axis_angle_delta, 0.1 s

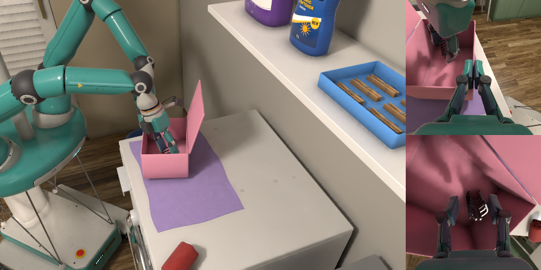R 643 55 933, 31 0 -95, 90 -32 29, 51. L 536 94 975, 44 -80 -40, -87 -49 1, 2. Camera 1069 -619 1665, -31 69 -65, 91 41 0

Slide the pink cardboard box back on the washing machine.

right position: 0.1 -0.3 3.5; rotation: 0.74 -0.01 -0.67 3.0
left position: 0.0 0.0 0.1; rotation: -0.18 -0.98 -0.01 0.4; gripper: 0.0
